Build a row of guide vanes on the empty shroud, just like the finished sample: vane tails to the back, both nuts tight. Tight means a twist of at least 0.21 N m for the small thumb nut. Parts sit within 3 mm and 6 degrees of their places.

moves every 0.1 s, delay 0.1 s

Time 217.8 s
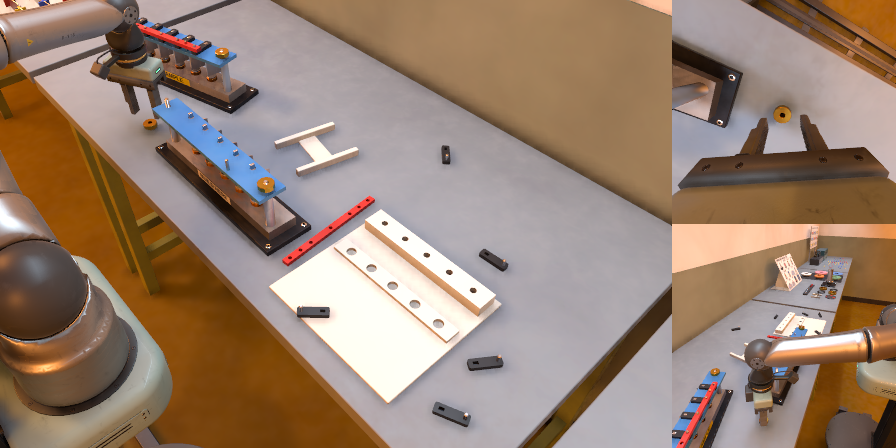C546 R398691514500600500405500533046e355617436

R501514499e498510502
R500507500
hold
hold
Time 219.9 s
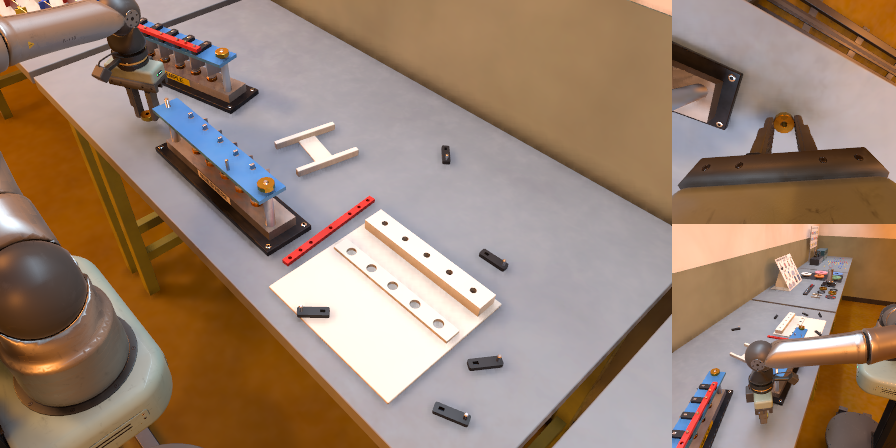C546 R399690514500600500405500533028e355617435

R500491500
R501479499
R505465494e501484495
R510457489e501479492
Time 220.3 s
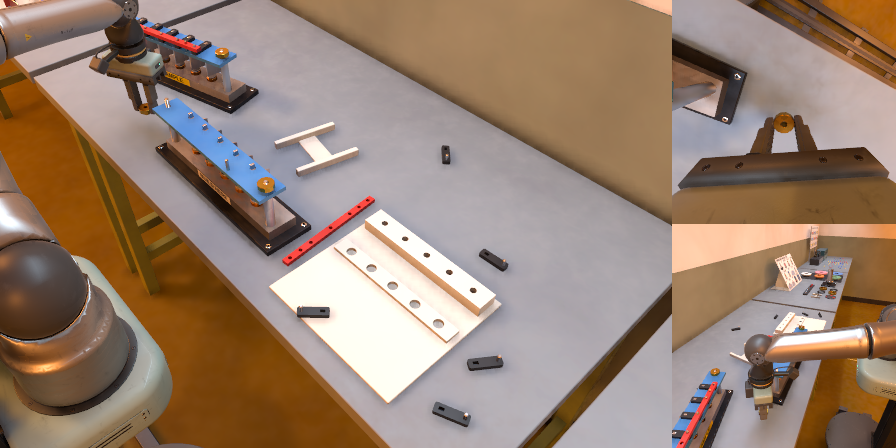C546 R399684513500600500405500533028e356614435

R517458481e502475491
R524462474499501500500e502474488
R527465471e502475488
R526468471e503477488
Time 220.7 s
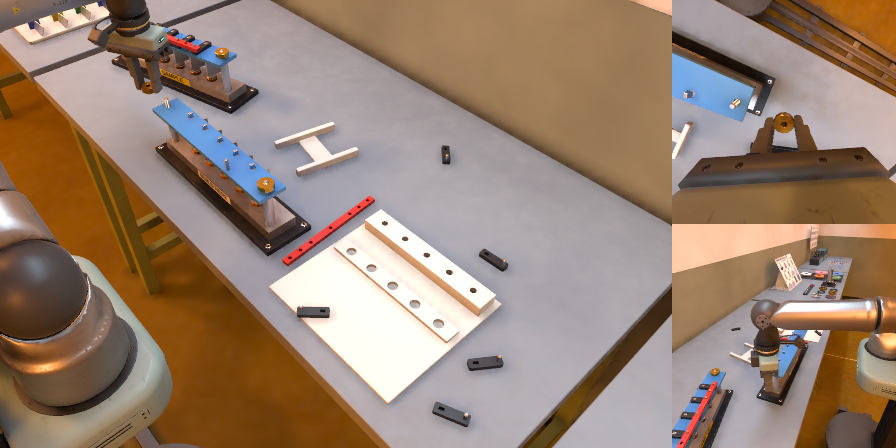C546 R408666504500600500406500533028e356603430

R524478473e503482490
R521491477e502489494
R513504487
R505512495
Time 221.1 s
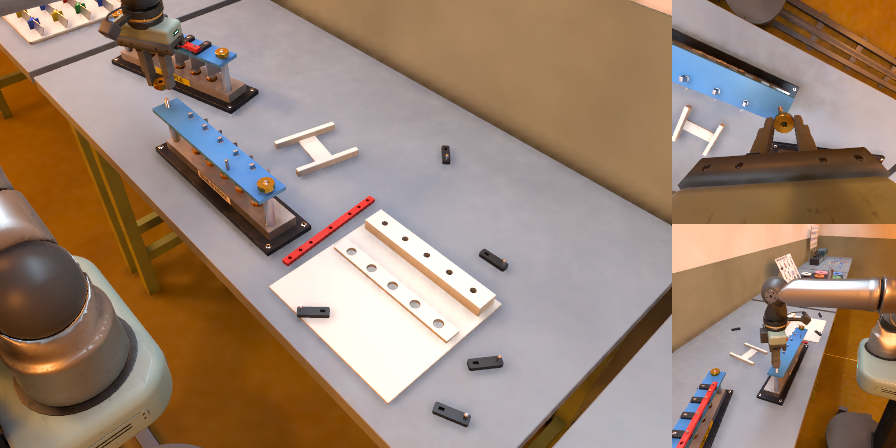C546 R418659493500600500406500533028e357595426

R501510499
R500503500500501500500
hold
hold
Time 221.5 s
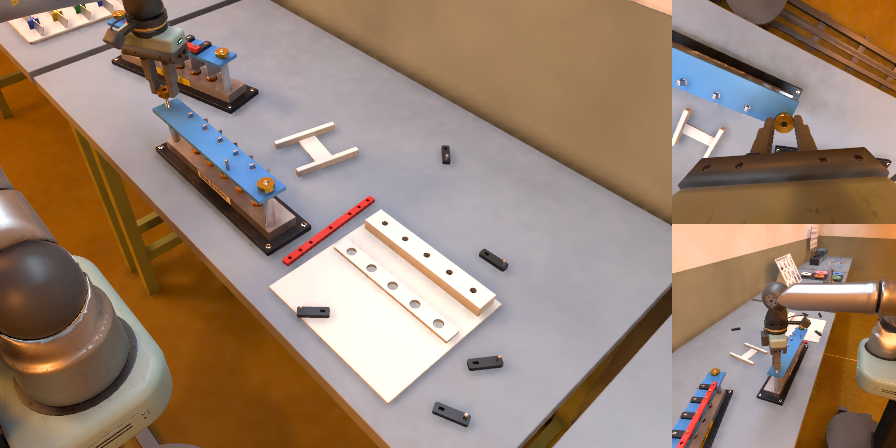C546 R418661492500600500406500534028e357596426

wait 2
R499501501
R499503501
R500504500
R501504500
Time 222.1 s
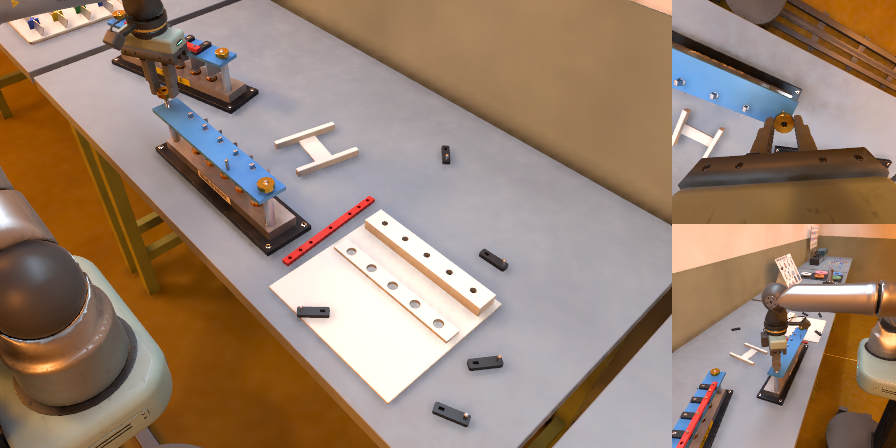C546 R418662493500600500406500534028e357597426

R500504500
hold
hold
R500500500
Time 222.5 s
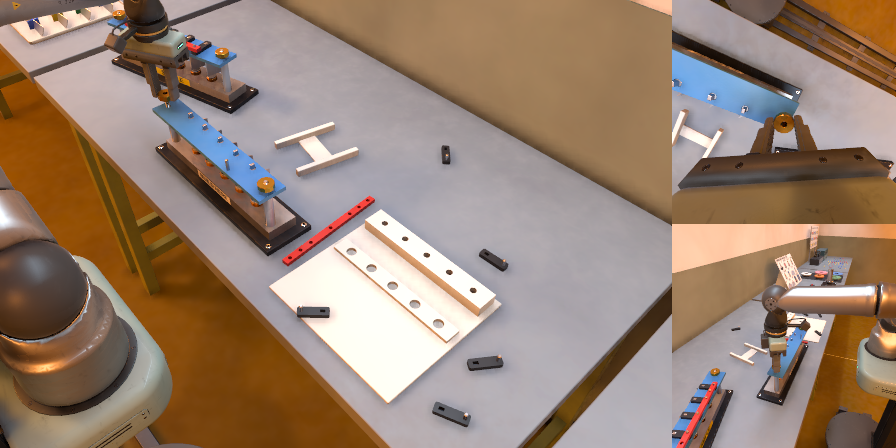C546 R418663493500600500406500534028e357597427

hold
R500501500
R500503500
R500504500
R500505500
R500505500
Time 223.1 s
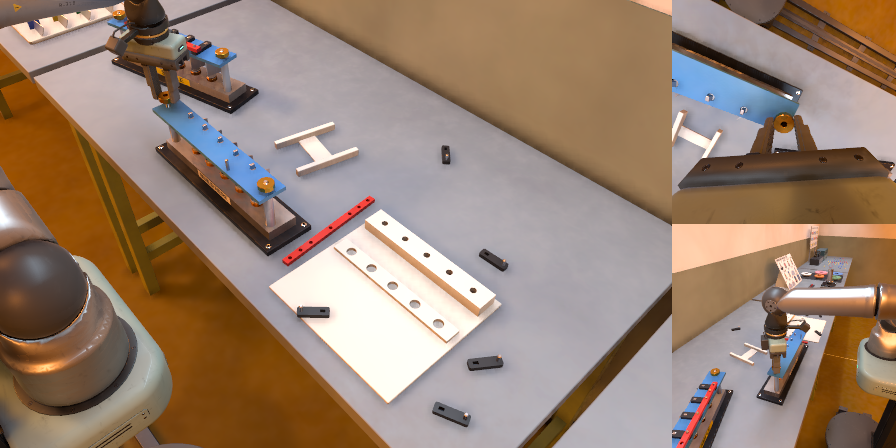C546 R418665493500600500406500534028e357597427

R500503500
hold
hold
R500501500501500500514
R500501500501500500510
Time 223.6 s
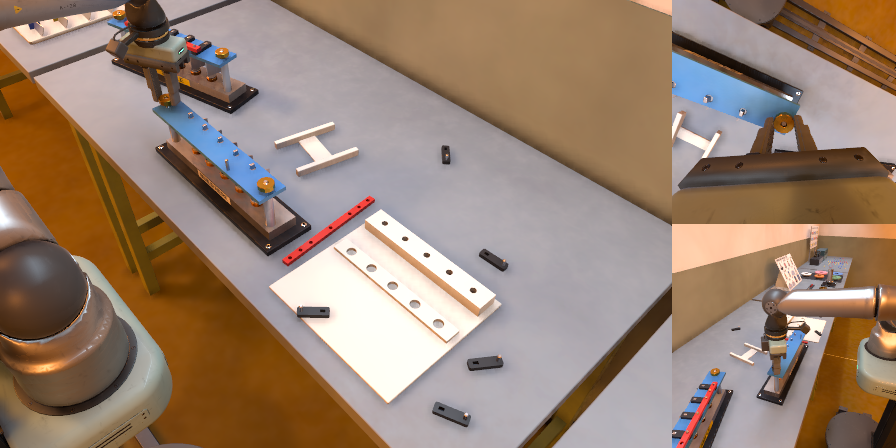C546 R418666492500600500406500534028e356598427

hold
hold
hold
R500502500
R500502500499487500500
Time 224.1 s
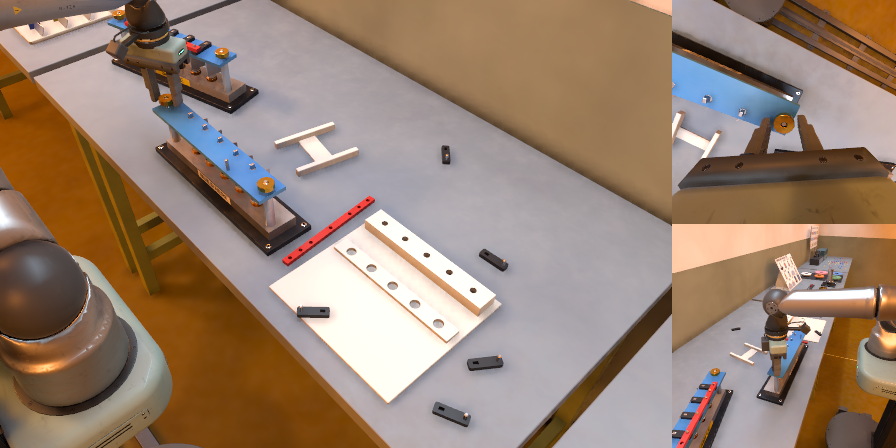C546 R418666492500600500406500534038e356598427

R500501500499465500500e505492498
R501500500500451500500
R500500500501447500500e509483495
R500500500501446500500
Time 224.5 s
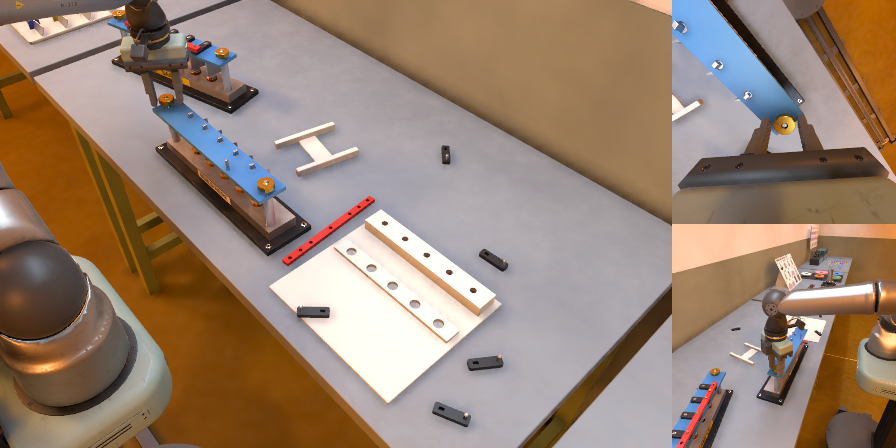C546 R418667493500600500402500479038e359594426

R500500500500446500500
R500500500500447500500e512484495
R500500500500447500500
R500500500500446499500
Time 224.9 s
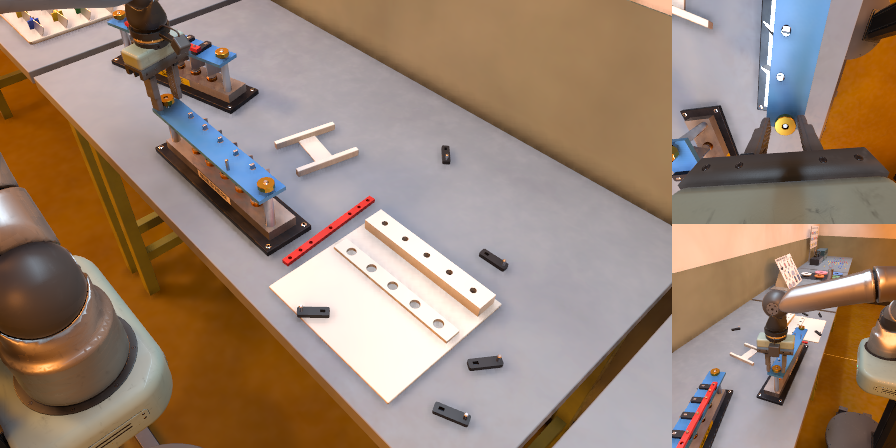C546 R418667492500600500450500413038e364586423

R501499500500446500500e514485494
R500499499500447500500
R500500500500447500500
R500500500500447500500e516486496
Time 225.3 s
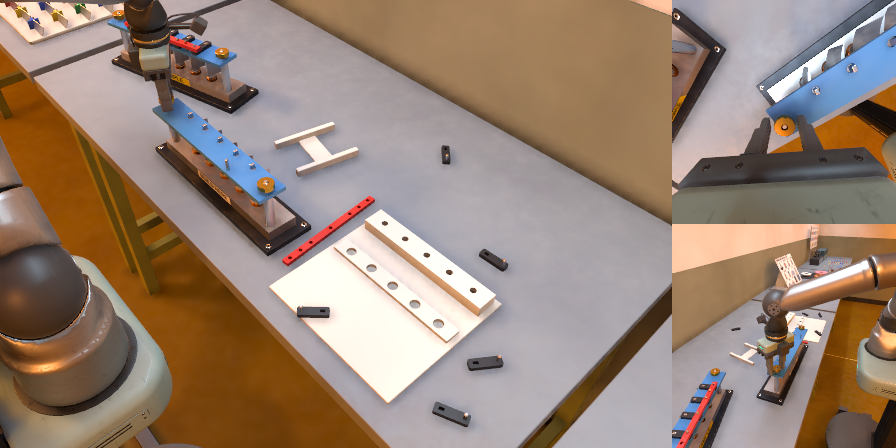C546 R418667492500600500540500408038e373577420

R500500500500446500500
R499500500500446500500
R500500500500447500500e516490496
R500500500500447500500
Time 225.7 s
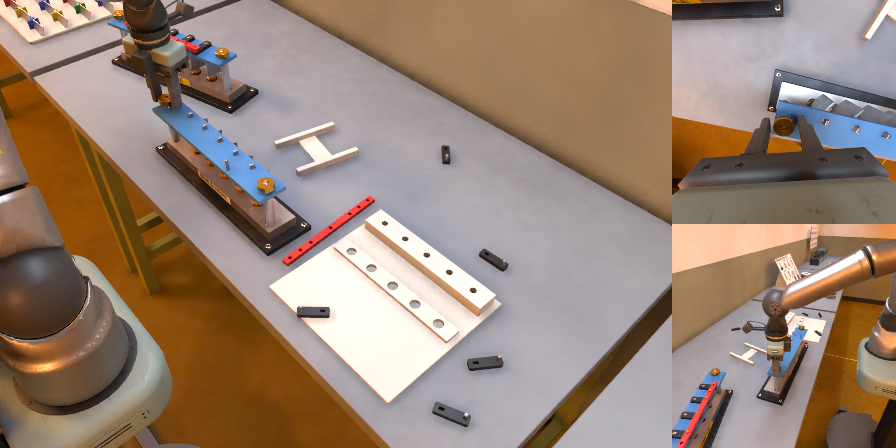C546 R418667492500600500591500459038e379573419

R500499500500446500500
R501499500500446500500e516492496
R500500500501447500500
R499500500500447500500
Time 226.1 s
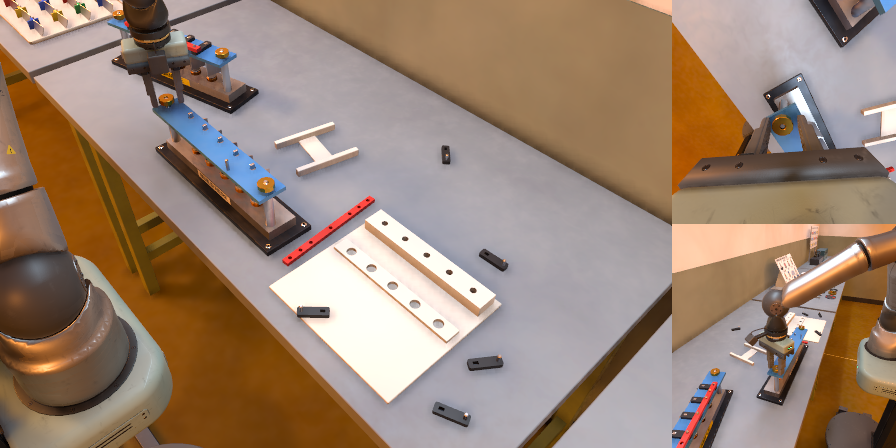C546 R418667492500600500592500540038e386569417

R501500500500446499500e514495498
R500500501500446500500
R499500500500447500500
R501500500500447500500e513496497
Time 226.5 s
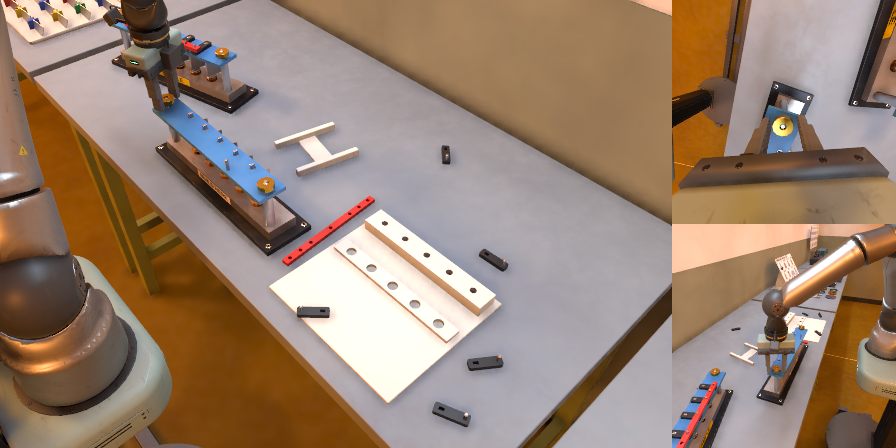C546 R418667493500600500522500597038e395566416

R500500499500446500500
R500500500500446500500
R501500500500447500500e513497498
R500500500500459500500
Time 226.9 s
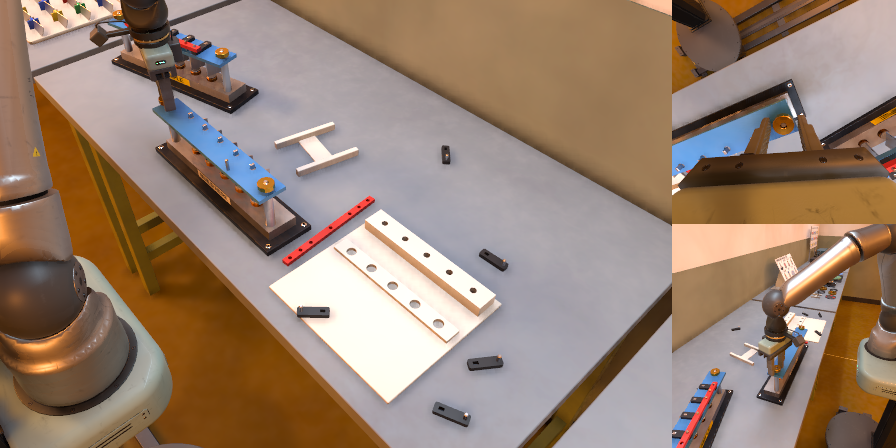C546 R418667492500600500451500587038e400565415

R499500500500481500500
hold
R500500500
hold
R500500500500500500462
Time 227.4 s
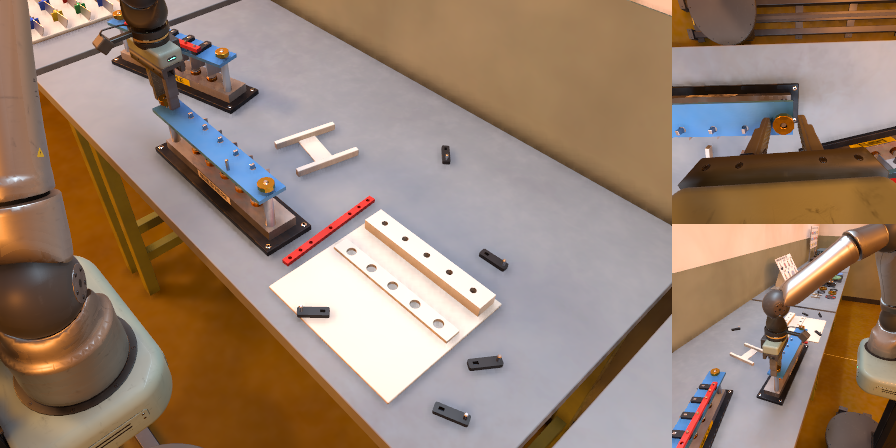C546 R418667492500600500430500571038e402564415

hold
hold
hold
R500500500500512500500
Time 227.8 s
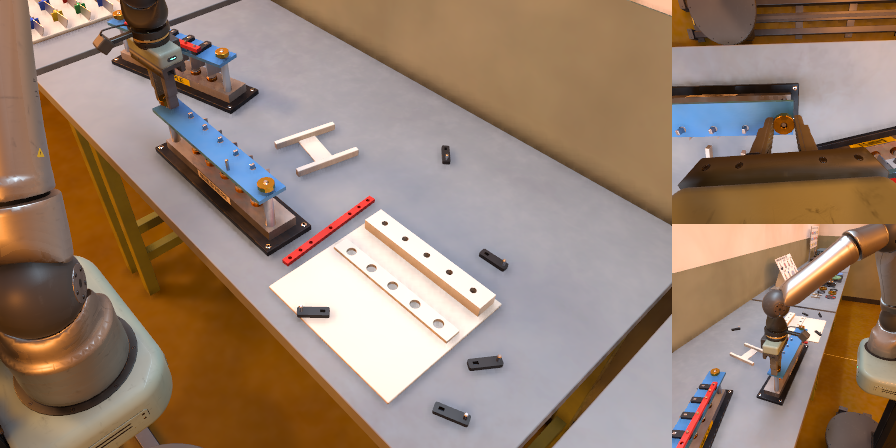C546 R418667492500600500430500571029e403564415

R500500500500534500500
R500500500500549500500e486502501
R500500500500553500500
R499500501500553500500
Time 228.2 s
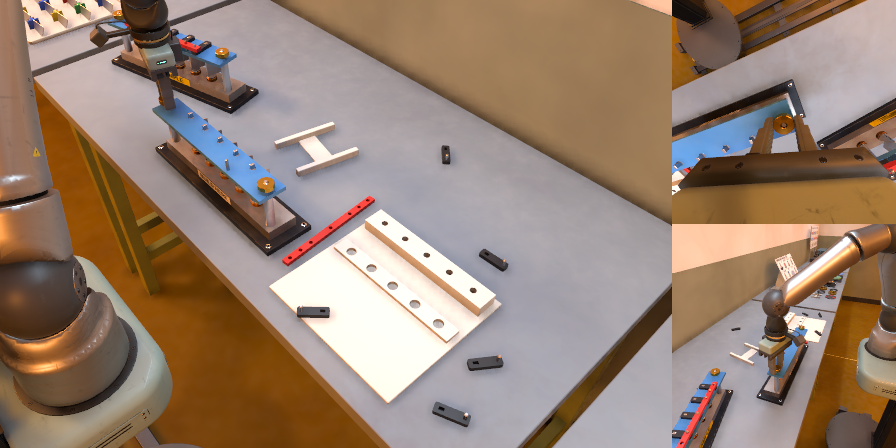C546 R418667492500600500468500595029e399565415

R499500501500553500500e484504502
R499500501501554500500
R500500502500554500500e483506503
R500500502500553500500
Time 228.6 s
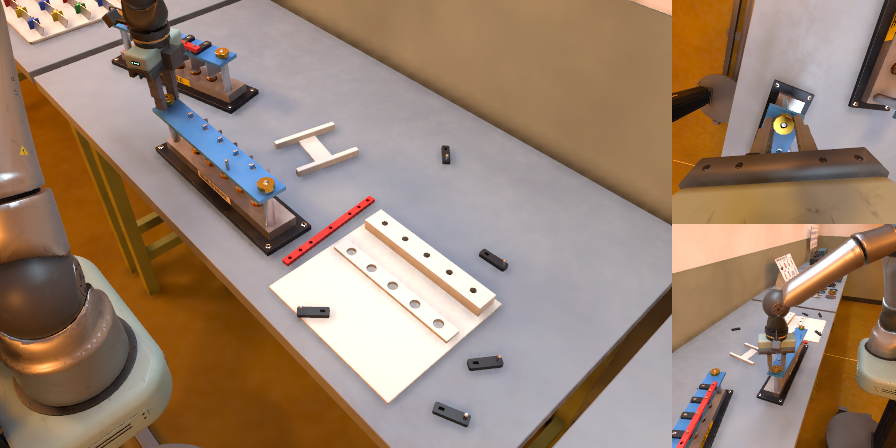C546 R418667492500600500548500588029e393566416

R500500502501553500500
R501500502501553500500e483507503
R501500502500553500500
R501500502500553500500
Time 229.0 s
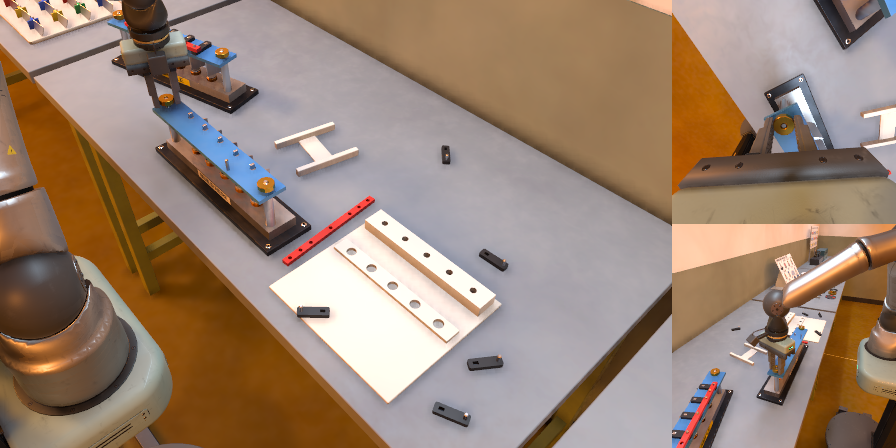C546 R418667492500600500597500524029e385569417

R501500502500554500500e481511504
R501500502500554500500
R501500502500553499500
R501500502500553499500e481513505
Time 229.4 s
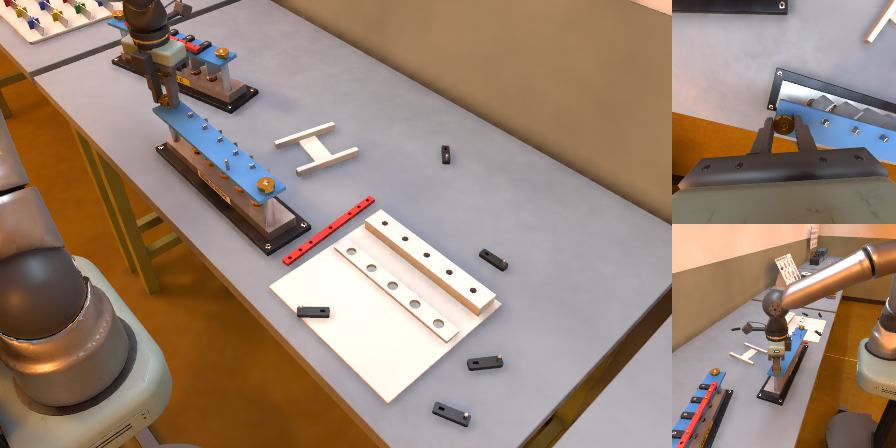C546 R418667492499600499577500436028e376575420

R501500501501553499500
R501500501501553499500e482515505
R501500501500554500500
R501500501500554500500e484517506
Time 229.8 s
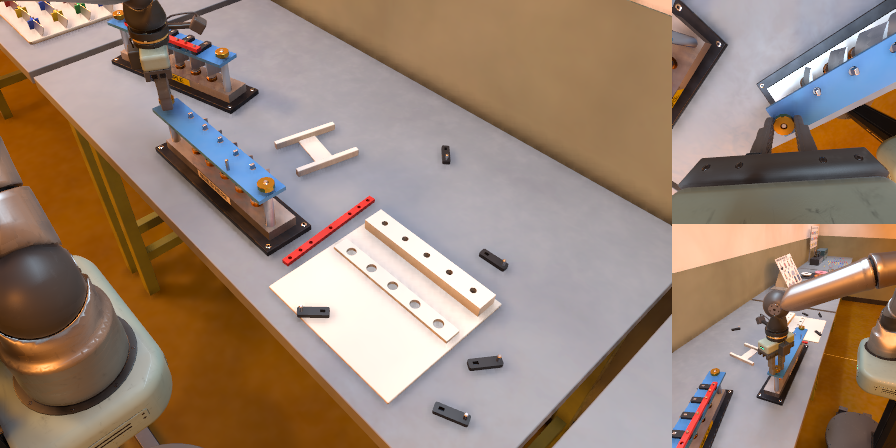C546 R418667492500600500516500401028e370579421

R501499501500553500500
R501499501500553500500e485518506
R501499501500553500500
R501499501500553499500
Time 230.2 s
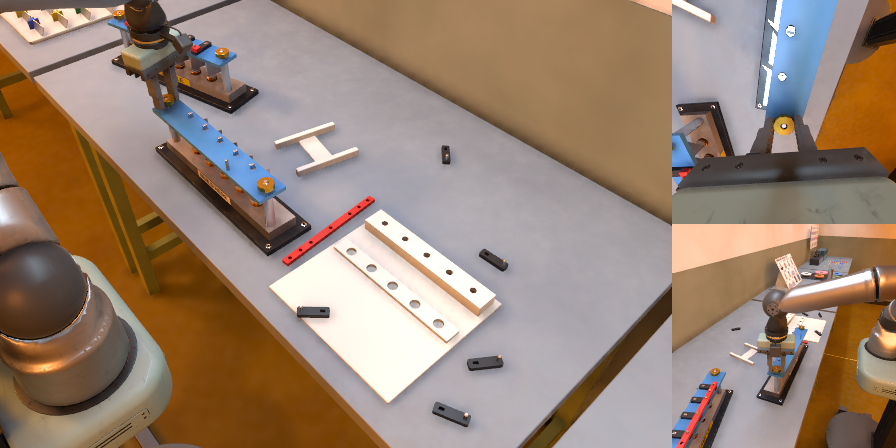C546 R418667492499600500438499422028e363587424

R501499501500554499500e488519506
R501499501500541500500
R501499501500519500500
hold
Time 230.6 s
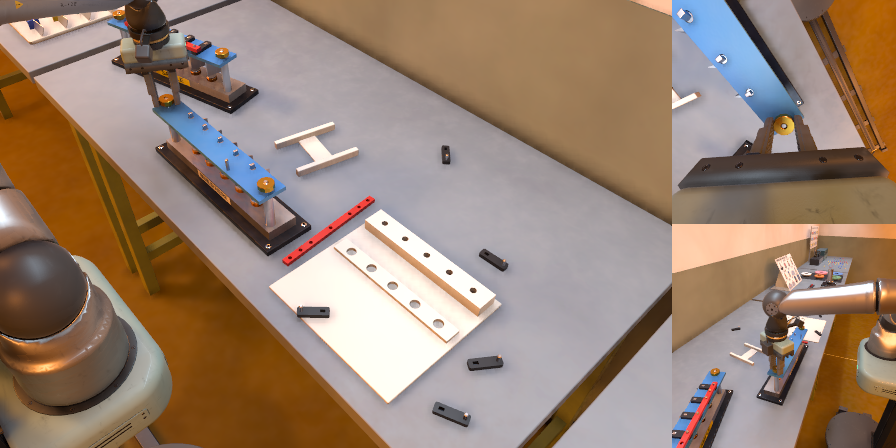C546 R418667492500600500401500485028e358594426

hold
R501499501500500500515
R501499501500500500510
hold
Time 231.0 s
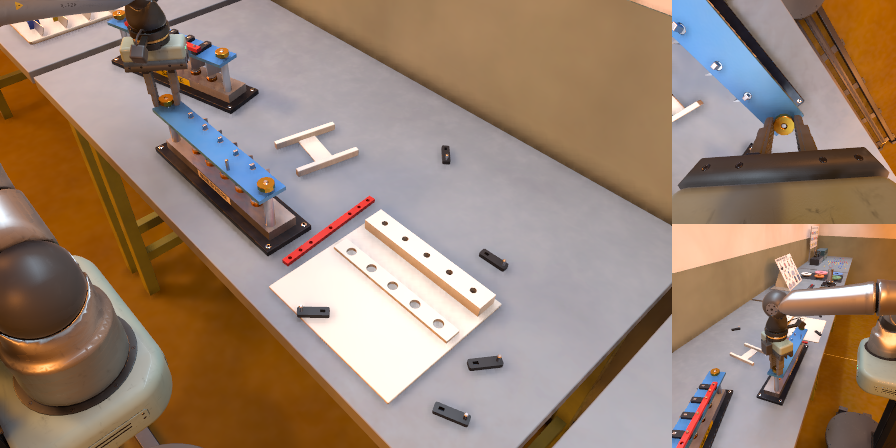C546 R418667492500600500401500490036e358594426

R500501499500499500500
R500501499500495500500
R500500500500477500500
R501500500500457500500e508488496
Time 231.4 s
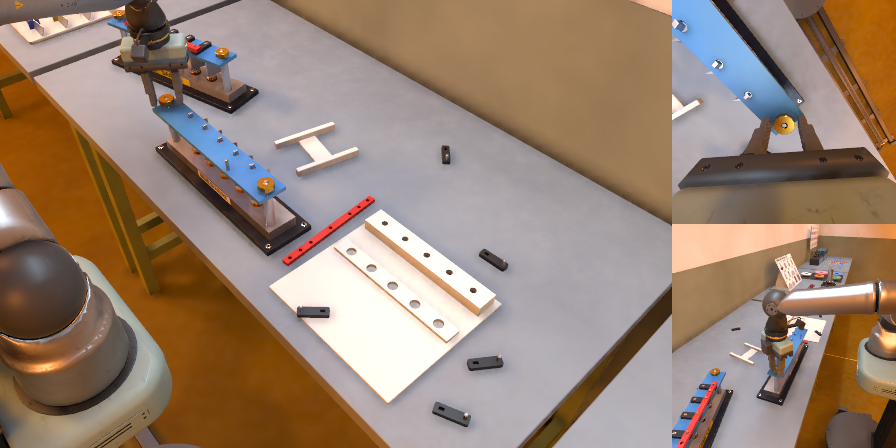C546 R418667492500600500401500486038e358594426

R501500500500448500500
R500500500500446500500
R500499500500446500500e512483494
R500499500500447500500
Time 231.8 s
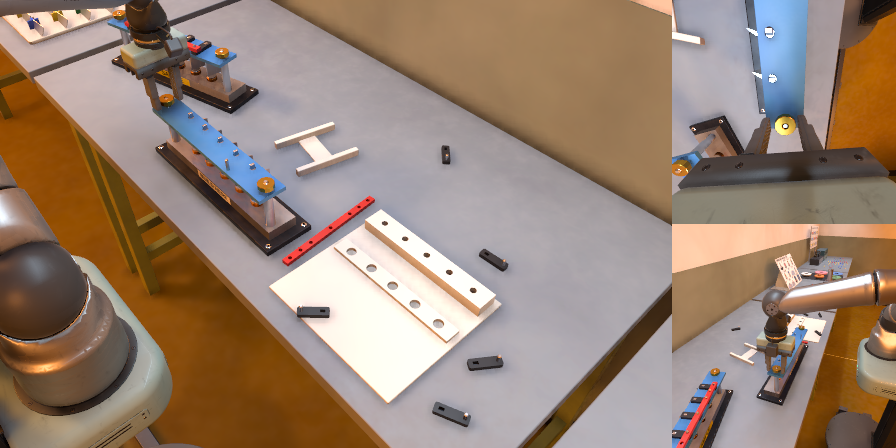C546 R418667492500600500436500423038e364587424

R500500500500447500500
R500500500501446500500e514485494
R500500500500446500500
R499500500500446500500
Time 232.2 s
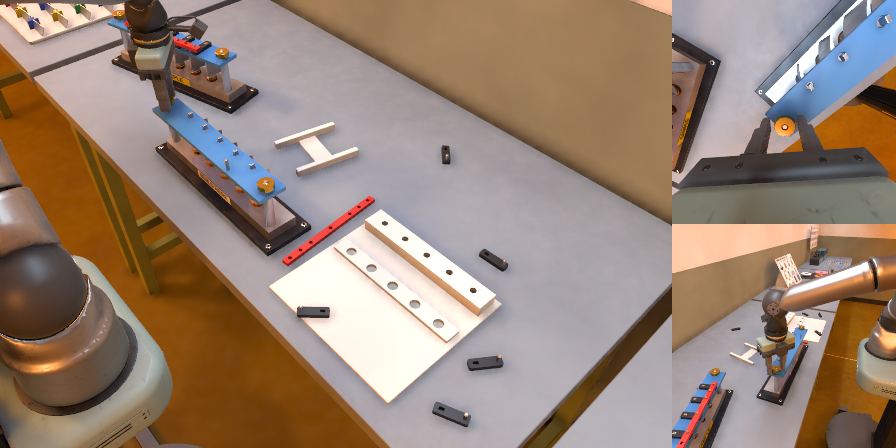C546 R418667492500600500514500401038e370580421

R501499500500447500500e516486495
R500500500500447500500
R499501500500447500500
R501499500500447500500e516490495
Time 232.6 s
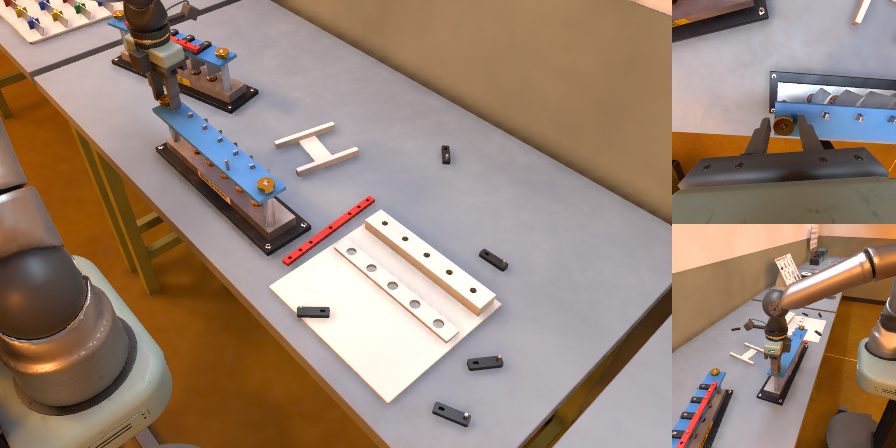C546 R418667492500600500583500444038e378574419

R500499500500446500500
R499500500500446500500
R501500500500446500500e515492496
R500500500500447500500
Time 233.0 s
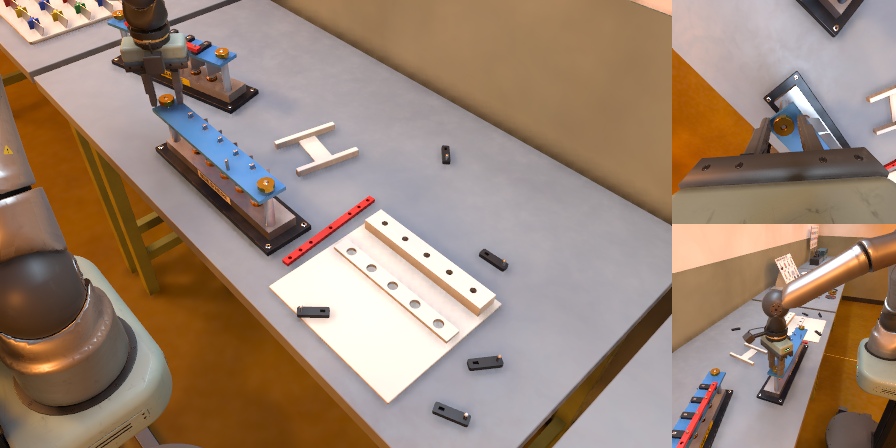C546 R418667492500600500597500524038e386569417

R499500500500447500500
R501500500501447500500e515494497
R500500500501446500500
R499500500500446500500
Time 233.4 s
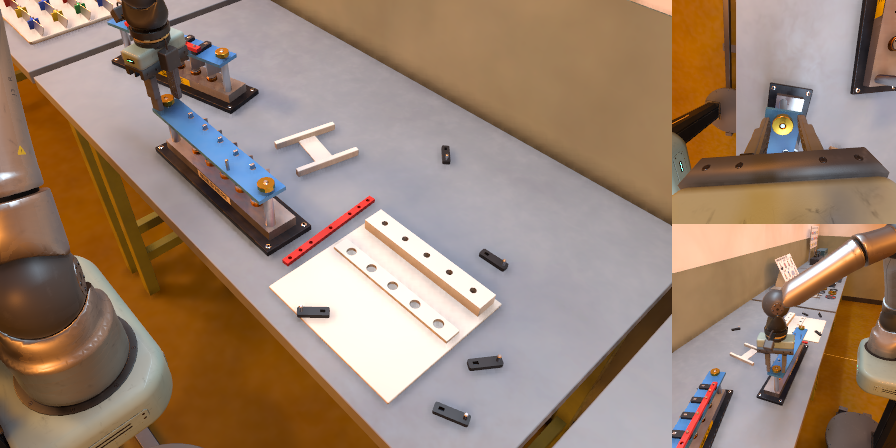C546 R418667492500600500548500588038e393566416

R501499500500447500500e513497498
R500500500500451500500
R499500500500470500500
R501500500500490500500
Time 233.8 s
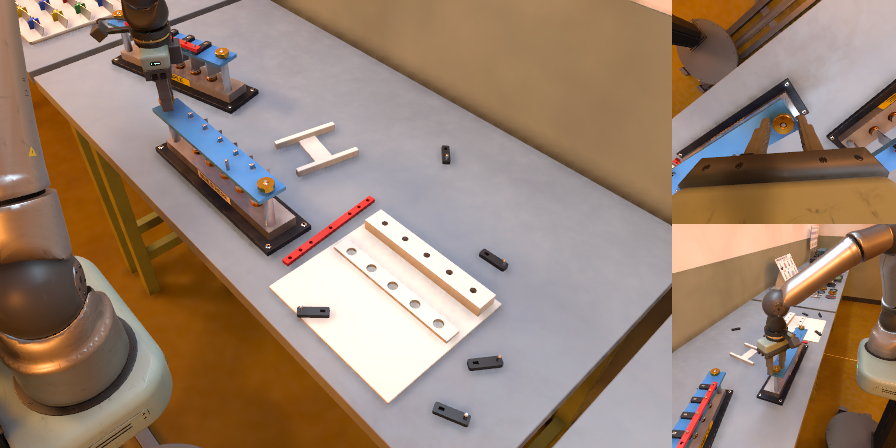C546 R418667492500600500469500595038e399565415

R500500500
R499500500500500500462
hold
R500500500
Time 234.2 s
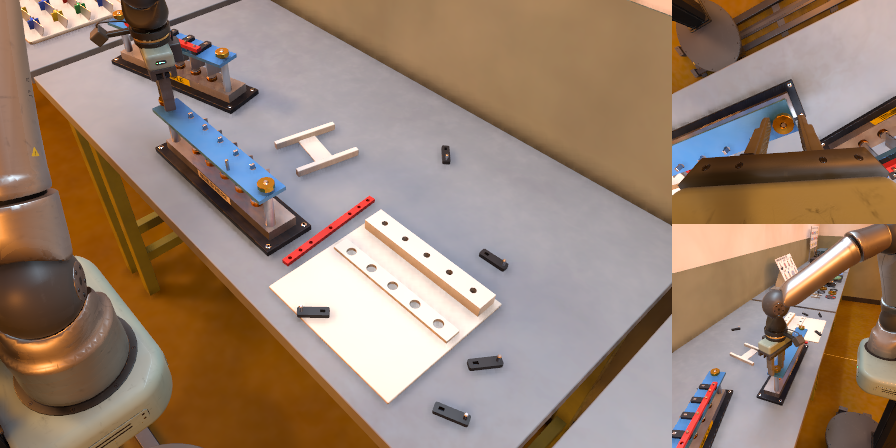C546 R418667492500600500460500592031e400565415

hold
R500500501501504500500
R500500501500523500500
R500500501500544500500
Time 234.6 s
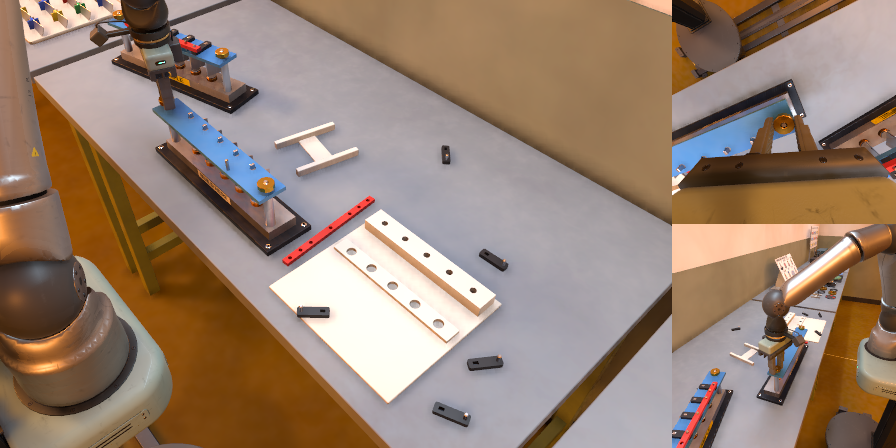C546 R418667492500600500468500595029e399565415

R500500501500552500500e484503502
R500500501500554500500
R500500501500554500500
R500500502500554500500e483506502
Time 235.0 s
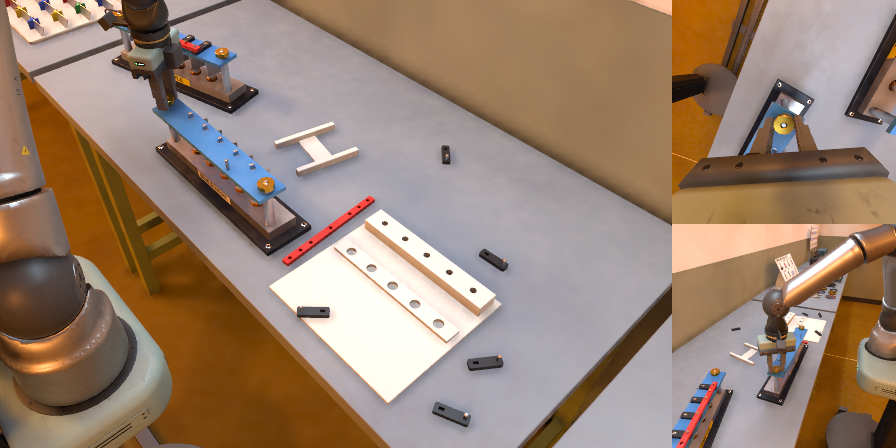C546 R418667492500600500535500594029e394566416

R500500502500554500500
R500500502500554500500e482508503
R500500502500554500500
R500500502500554500500
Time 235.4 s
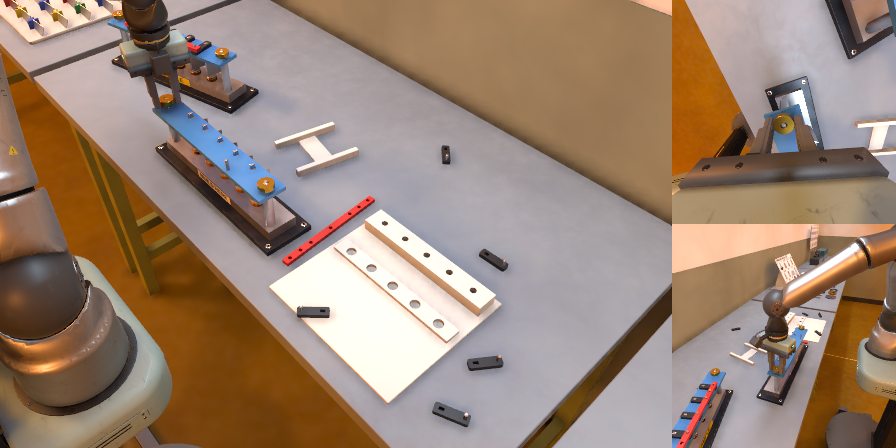C546 R418667492500600500593501538029e387569417

R501500502501554500500e481510504
R501500503501554499500
R501500502500554499500
R501500502501554500500e482512505
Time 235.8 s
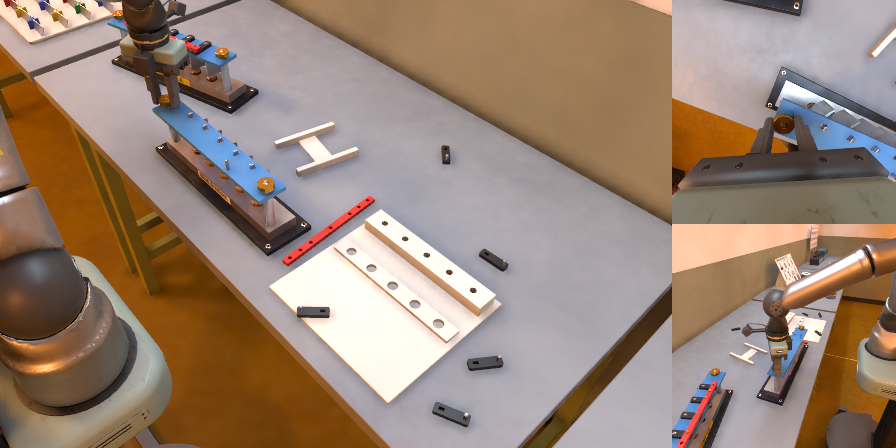C546 R417667492500600499591500457029e379573419

R502499502501554500500
R502499502500554499500
R502499502500554499500e482516506
R502499502500554499500
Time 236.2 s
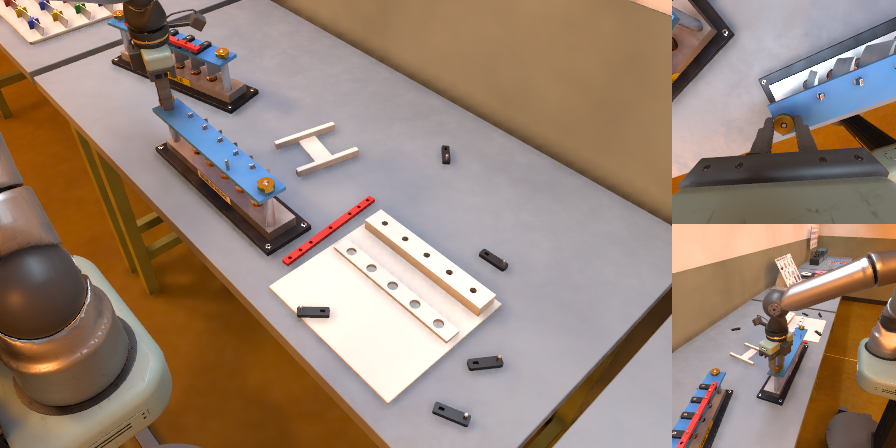C546 R417667492499600499530500405029e371578421

R502499501500554499500e483518505
R502499501501554499500
R502499501500554499500
R502499501500554500500e486519507
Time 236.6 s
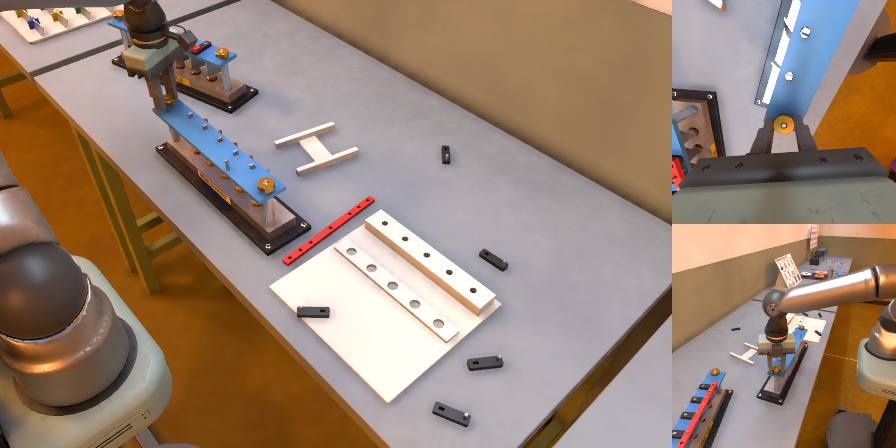C546 R417667492500600500450500413029e364586423

R502499500500554499500
R501499500500554499500
R501499500500554500500e489519505
R501499500500549500500
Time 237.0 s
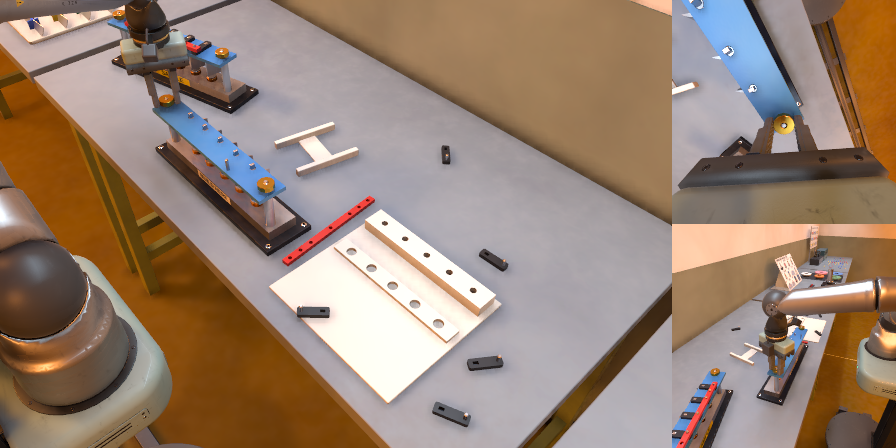C546 R418667492500600500402499479029e359593426

R501499500500530499500
R501499500500510499500
hold
hold
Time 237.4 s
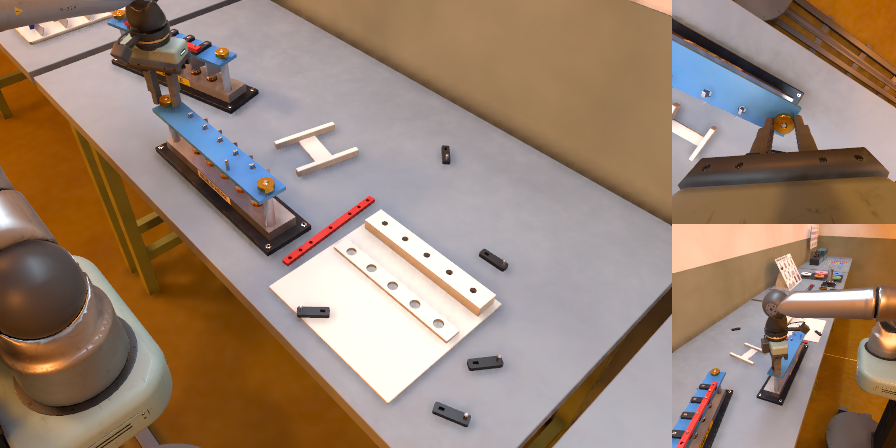C546 R418667492500600500403500526029e356598427

R500499500500500500515
R500499500500500500509
hold
hold
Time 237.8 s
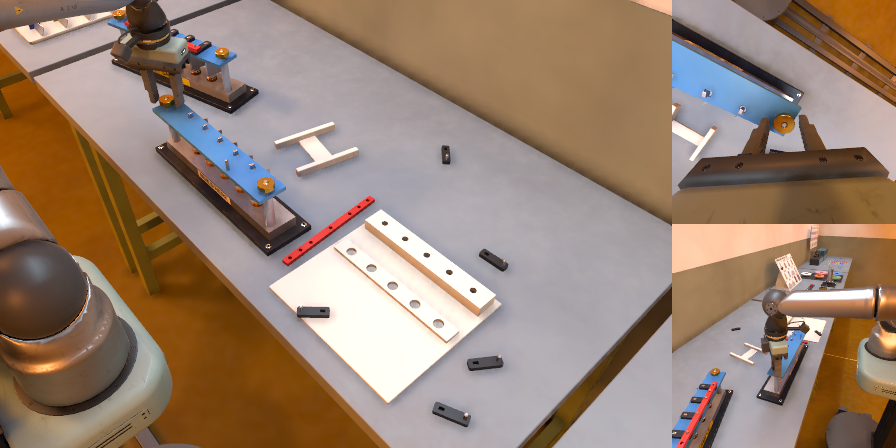C546 R418667492499600500404500526038e357598427

R500500500500487499500
R500500500500465499500e504491497
R500500500500451500500
R500501500500447500500
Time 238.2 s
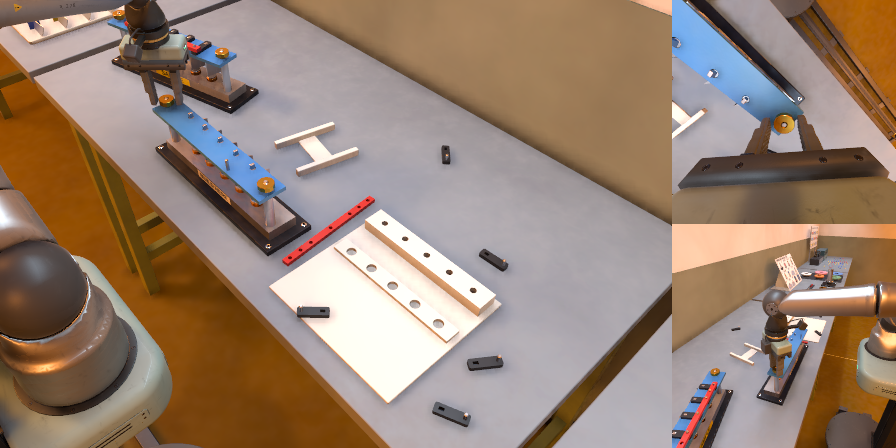C546 R418667492500600500400500491038e357596426

R500500500500447500500e511483495
R500500500500447500500
R500500500500446500500e512484495
R500499500500446500500
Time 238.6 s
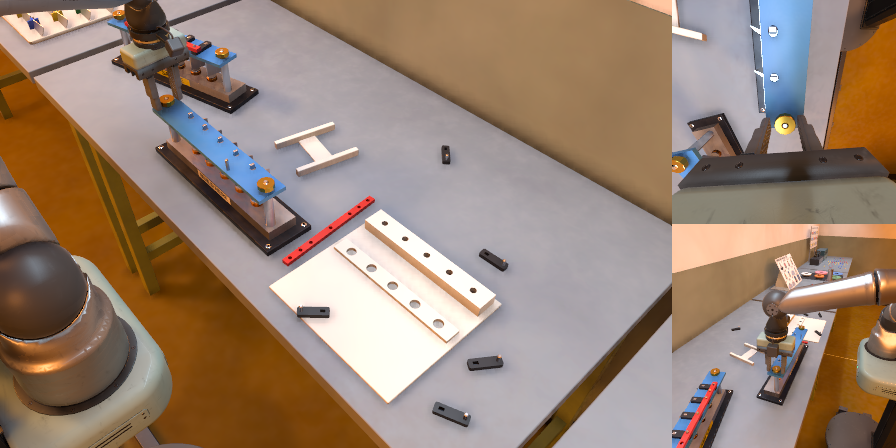C546 R418667493500600500439500420038e362588424

R500500500500447500500
R501500500500447500500e515485495
R500500500500446500500
R499500500500446500500e516486495
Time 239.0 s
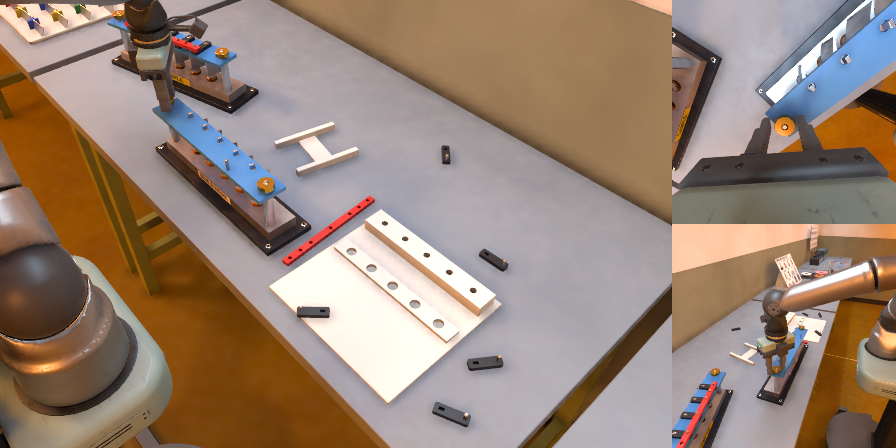C546 R418667492500600500518500402038e369580421

R500499500500446500500
R500499500500447500500
R500500500500447500500e516489496
R500500500500447500500
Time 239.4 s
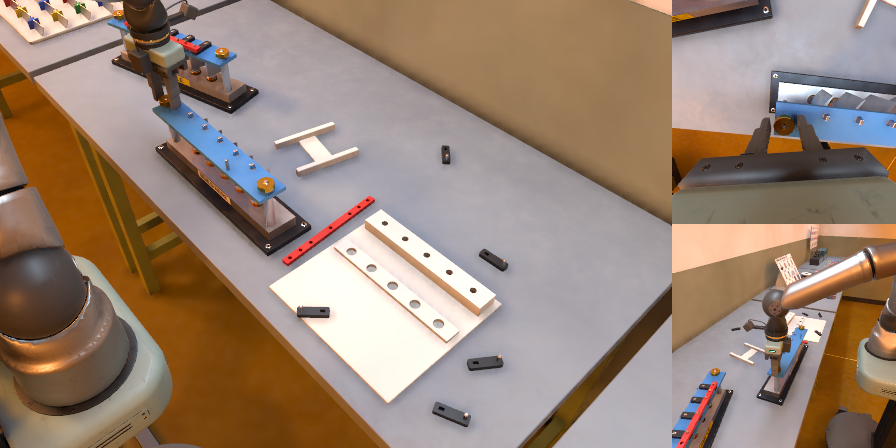C546 R418667493500600500585500447038e377574419

R500500500500446500500
R501499500500446500500e516491496
R500500500500447500500
R499500500500447499500
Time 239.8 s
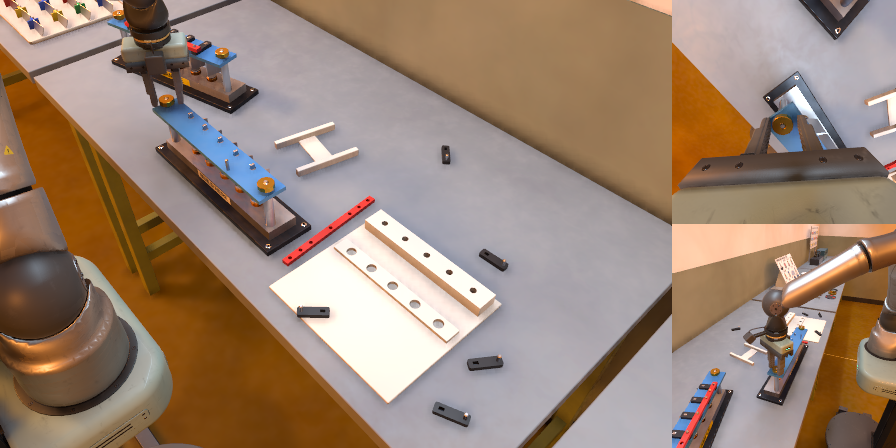C546 R418667492500600500596500528038e385570418

R501499500500446500500e515493496
R500500500500446500500
R500501500500447500500
R500500499500447500500e514495497
